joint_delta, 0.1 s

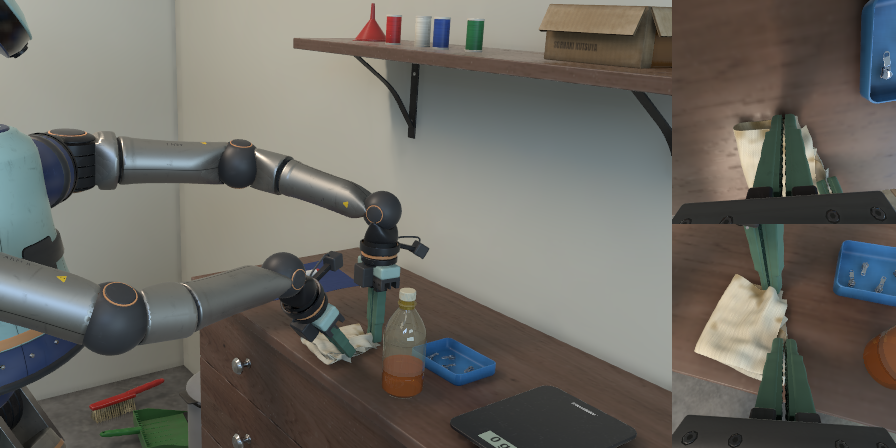R joints 68 -13 -79 51 -119 47 10, 536 232 27, 33 58 -74, 82 -57 -8, 3. L joints 86 36 -99 53 -85 80 57, 572 325 17, -1 -1 -100, 65 -76 0, 2. Torso joints 307. Camera 727 -935 581, -17 95 -28, 98 19 3

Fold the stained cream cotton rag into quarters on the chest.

R502503499509497502504502 L507505496516492499520498
